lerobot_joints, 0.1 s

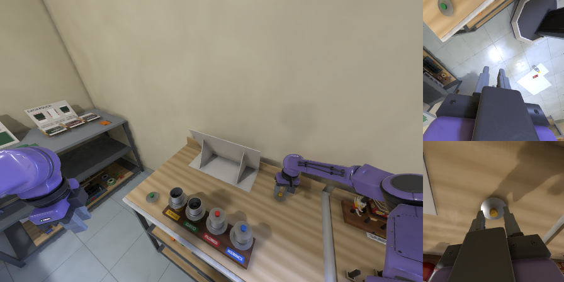R joints 108 58 40 78 -52 -69 47, 530 -455 54, 0 0 -100, -29 -96 0, 42. L joints 153 72 43 125 -31 -114 1, 392 298 303, 0 0 -100, -99 -14 0, 21. Torso joints 761. Base. Camera 137 -16 714, 80 -14 -58, -18 -98 0
{"right_j1.pos": 108.2, "right_j2.pos": 58.0, "right_j3.pos": 39.6, "right_j4.pos": 78.3, "right_j5.pos": -52.3, "right_j6.pos": -68.9, "right_j7.pos": 46.5, "right_grip.pos": 45, "left_j1.pos": 153.3, "left_j2.pos": 72.4, "left_j3.pos": 43.1, "left_j4.pos": 124.7, "left_j5.pos": -31.1, "left_j6.pos": -113.9, "left_j7.pos": 1.3, "left_grip.pos": 23, "t1.pos": 761.1, "forward.pos": 0.0, "left.pos": 0.0, "turn_left.pos": 0.0}

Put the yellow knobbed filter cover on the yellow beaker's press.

{"right_j1.pos": 106.3, "right_j2.pos": 57.5, "right_j3.pos": 39.5, "right_j4.pos": 77.6, "right_j5.pos": -53.1, "right_j6.pos": -66.2, "right_j7.pos": 45.0, "right_grip.pos": 8, "left_j1.pos": 153.4, "left_j2.pos": 72.5, "left_j3.pos": 43.0, "left_j4.pos": 124.8, "left_j5.pos": -31.1, "left_j6.pos": -114.0, "left_j7.pos": 1.4, "left_grip.pos": 23, "t1.pos": 761.1, "forward.pos": 0.0, "left.pos": 0.0, "turn_left.pos": 0.0}
